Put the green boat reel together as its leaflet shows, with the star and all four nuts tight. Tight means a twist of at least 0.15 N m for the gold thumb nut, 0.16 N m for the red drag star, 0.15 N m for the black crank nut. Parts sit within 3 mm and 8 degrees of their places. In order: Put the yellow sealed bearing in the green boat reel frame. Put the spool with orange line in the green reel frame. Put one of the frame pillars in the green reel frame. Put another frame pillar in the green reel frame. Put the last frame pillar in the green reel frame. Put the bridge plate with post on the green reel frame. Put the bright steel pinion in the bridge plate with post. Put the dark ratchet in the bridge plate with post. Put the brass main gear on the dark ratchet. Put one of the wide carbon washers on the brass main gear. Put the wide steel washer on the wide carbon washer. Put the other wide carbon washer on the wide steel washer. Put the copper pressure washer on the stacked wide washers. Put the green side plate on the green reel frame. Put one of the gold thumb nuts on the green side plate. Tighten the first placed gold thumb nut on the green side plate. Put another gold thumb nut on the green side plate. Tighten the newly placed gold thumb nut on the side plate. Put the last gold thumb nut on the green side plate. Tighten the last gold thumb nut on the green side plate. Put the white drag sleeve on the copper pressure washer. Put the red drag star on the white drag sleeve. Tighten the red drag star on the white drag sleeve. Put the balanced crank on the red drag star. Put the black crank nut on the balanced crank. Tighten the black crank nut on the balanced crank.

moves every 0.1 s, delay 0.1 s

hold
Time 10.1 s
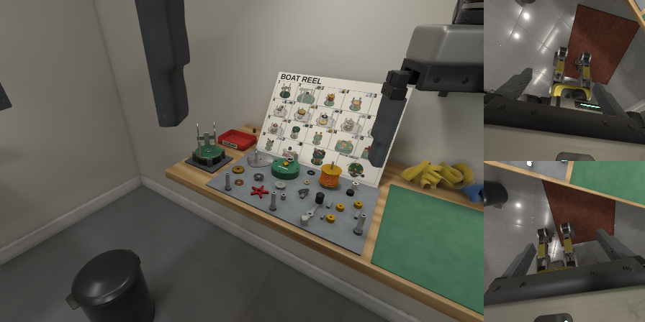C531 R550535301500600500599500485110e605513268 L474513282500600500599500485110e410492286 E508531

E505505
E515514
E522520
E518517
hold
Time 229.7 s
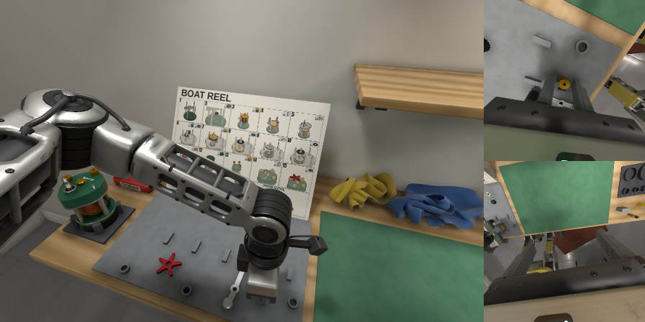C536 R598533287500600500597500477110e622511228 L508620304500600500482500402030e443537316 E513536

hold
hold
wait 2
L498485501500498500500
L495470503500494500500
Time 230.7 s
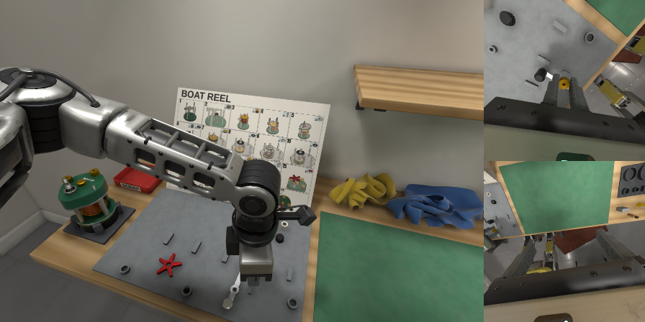C536 R598534287500600500597500477110e622511228 L502608307501600500506500400019e434529315 E513536

L473490512500469501500
L473491512500469500500
L473492513500468500500e473494490
L474491513500468500500e474493489
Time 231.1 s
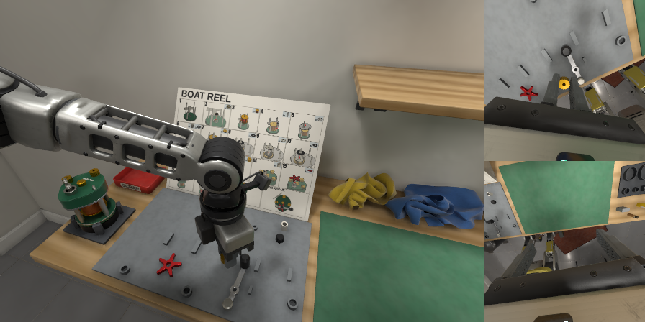C536 R598534287500600500597500477110e622511228 L490603313500600500552500414019e421527312 E513536

L474491513500468500500e475494488
L473492512500469500500
L473492512499469500500
L473491513499468501500
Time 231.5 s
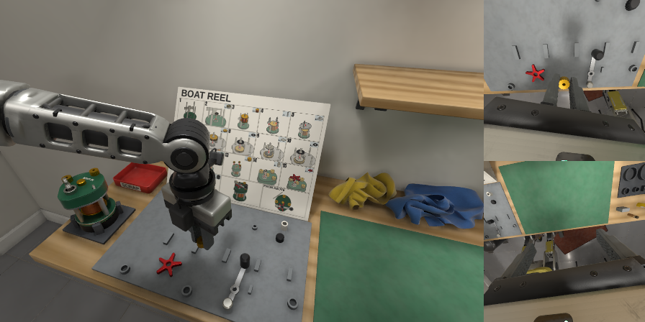C536 R598533287500600500597500477110e622511228 L479599318501600500586500449019e410525306 E513536

L473491513500468501500
L473491513500469500500
L472491513500469500500e481497485
L472492513500468500500e482498485
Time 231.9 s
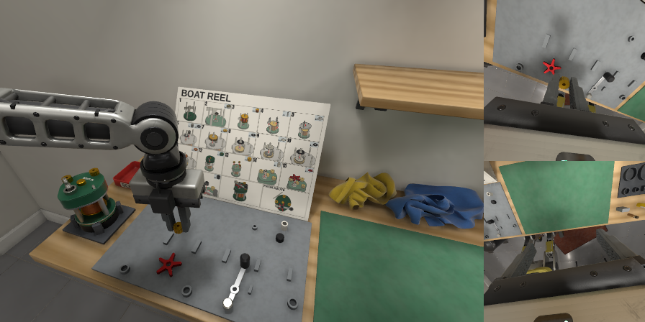C536 R598533287500600500597500477110e622511228 L468595323500600500599500490019e400525300 E513536

L472492513500468501500e484499486
L472491512500468501500e487499487
L473491512500469500500
L473492513500469500500
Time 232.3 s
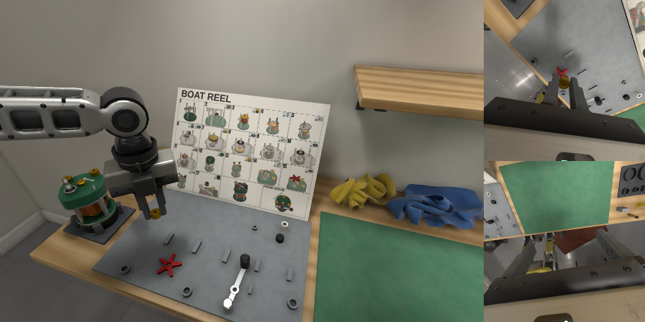C536 R598534287500600500597500477110e622511228 L456592329500600500592500538019e393524294 E513536

L473492513500468500500
L473491512500468501500
L472491512500469501500
L472491512500469500500
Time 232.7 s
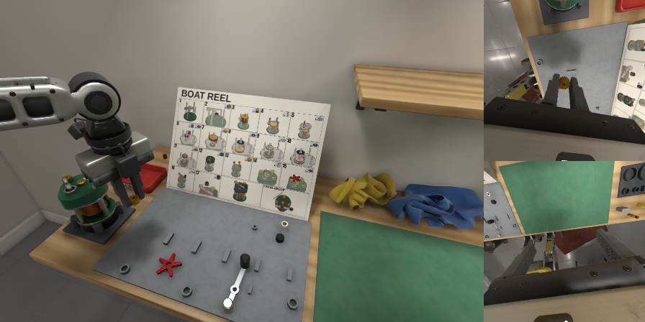C536 R598534287500600500597500477110e622511228 L444588335501600500563500577019e388525288 E513536

L473492512500468500500e493497490
L473492512500468501500e496497494
L473491512500469501500
L473492512500469500500
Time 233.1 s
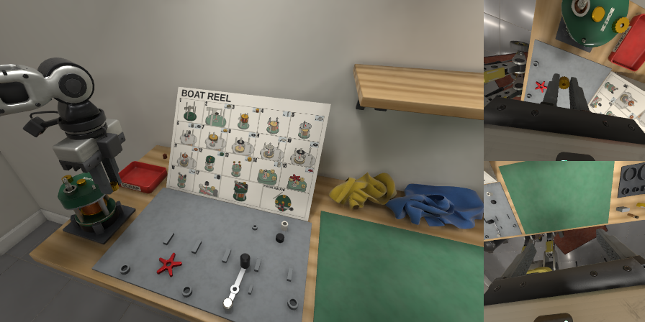C536 R598533287500600500597500477110e622511228 L431584340500600500520500598019e385525285 E513536

L473493513500469500500
L474497512500470500500
L481509508500478501500
L489519504501488501500
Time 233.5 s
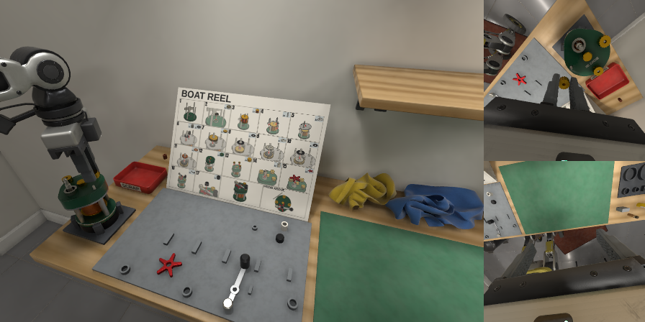C536 R598534287500600500597500477110e622511228 L418581346501600499467501594019e384526283 E513536

L496515502501495500500
hold
hold
hold
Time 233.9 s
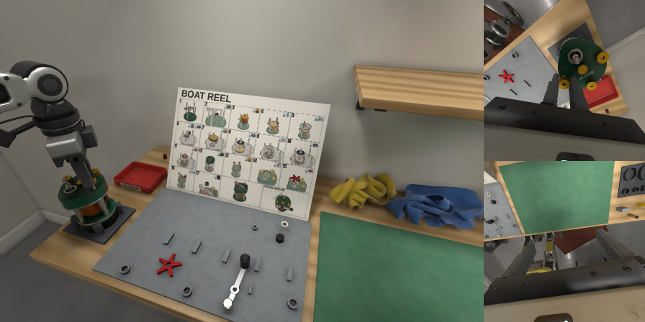C536 R598534287500600500597500477110e622511228 L415586347500600500456500590019e383527283 E513536

hold
L500502500
L500504500
L500505500
L500505500500501500500
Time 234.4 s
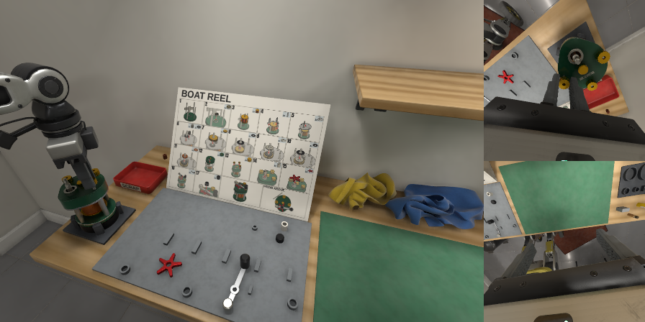C536 R598534287500600500597500477110e622511228 L415587348500600500456500590019e383528283 E513536

L500504500500508500500
L500504501500517500500
L500504501500525500500e501498501
L500505501500532500500e501497501
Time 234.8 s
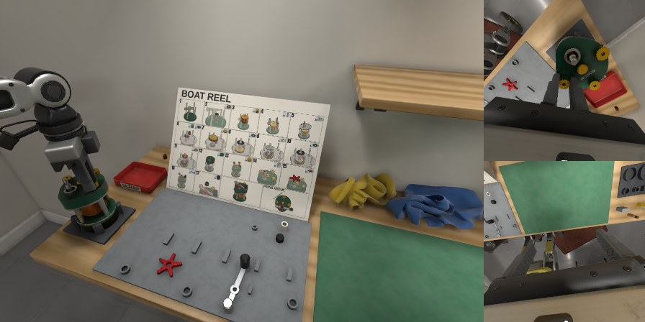C536 R598534287500600500597500477110e622511228 L415589348500600500468500595019e383528283 E513536

L500502501500541500500
L500501502500550500500
L501501502500555500500
L501501501500555500500
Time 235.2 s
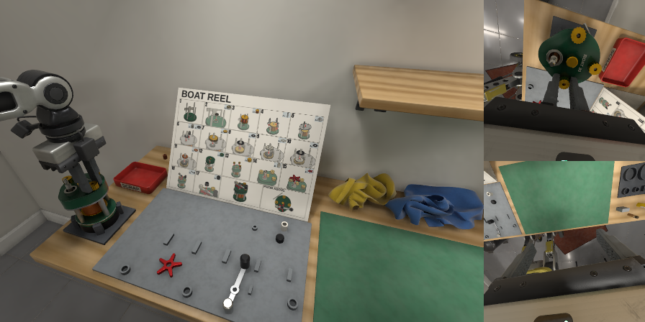C536 R598534287500600500597500477110e622511228 L415590348500600500539500592019e384528284 E513536

L502501501500555500500e501499501
L502501501500555500500
L502501501500555500500
L502501500500555500500
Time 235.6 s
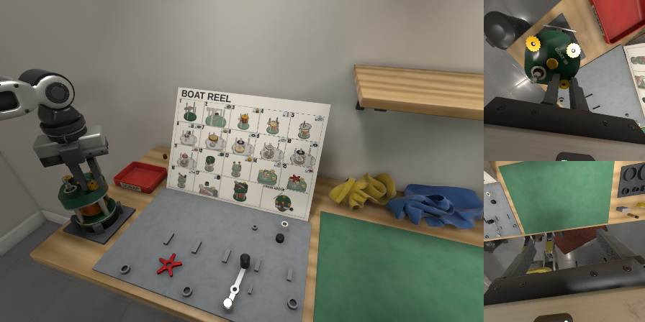C536 R598534287500600500597500477110e623511228 L416590349500600500594500533019e384528284 E513536

L502501500500555500500e500497499
L501501499500556500500
L501501499500556500500
L501501499500555500500
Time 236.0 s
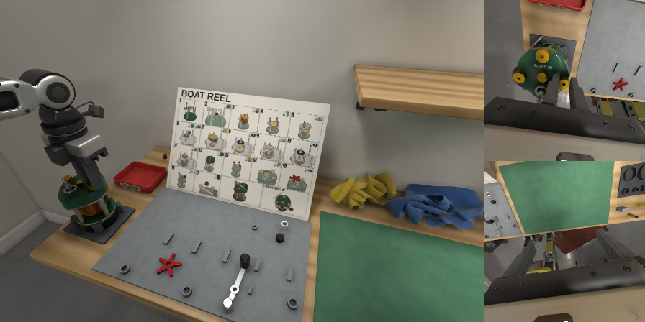C536 R598534287500600500597500477110e622511228 L416590348500600500592500460019e384528284 E513536

L501501499500555500500
L501501499500555500500e500499500
L500501499500555500500
L500501498500555500500
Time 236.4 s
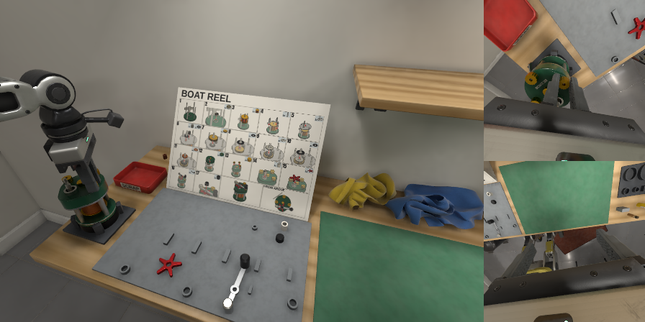C536 R598534287500600500597500477110e622511228 L416590348500600500532500405019e384528284 E513536

L500501499500555500500
L499501499500555500500
L499501499500556500500e500497499
L499501499500556500500
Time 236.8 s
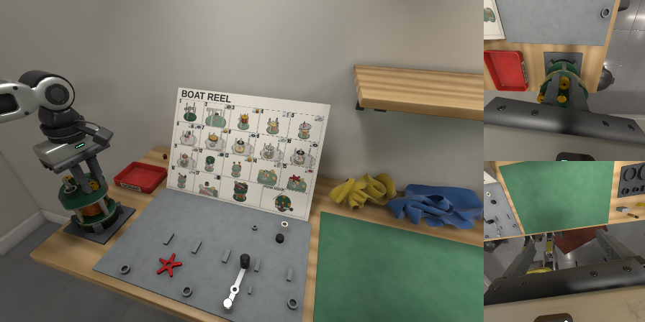C536 R598534287500600500597500477110e622511228 L416590347500600500442500419019e383529283 E513536

L499501500500555500500
L499501500500555500500
L499501500500555500500
L499501501500551500500
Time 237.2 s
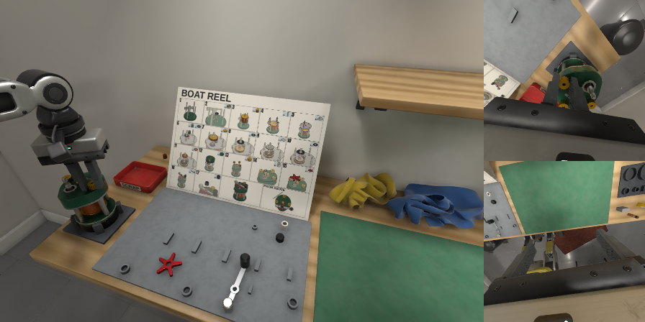C536 R598533287500600500597500477110e622511228 L416590347500600500401500490019e383529283 E513536

L499501501500532500500
hold
L500501501500502500500
hold
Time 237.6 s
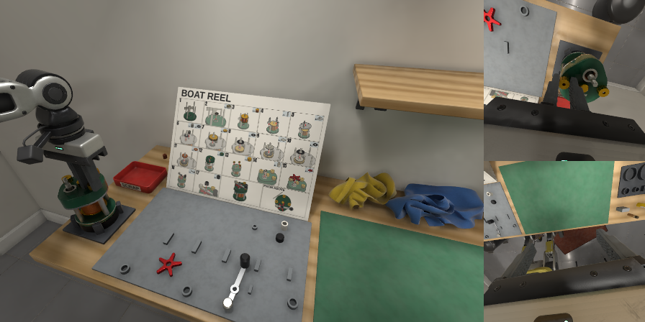C536 R598533287500600500597500477110e622511228 L415590347500600500404500528019e383530283 E513536

hold
L500501501500499500515
L500500501500495500507
L501500500500475500500e500495499
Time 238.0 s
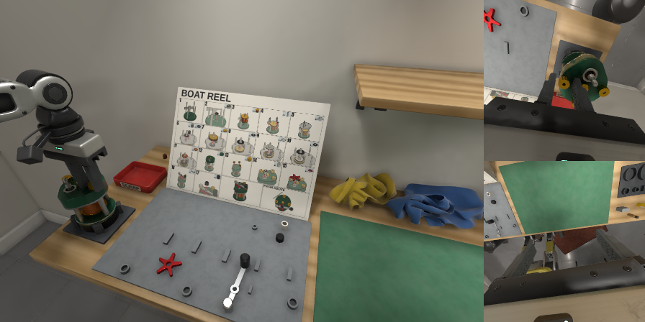C536 R598533287500600500597500477110e622511228 L415590347500600500404500529030e383530283 E513536

L501499500500453500500
L501499501500443500500
L501500501500441500500
L501501501500441500500
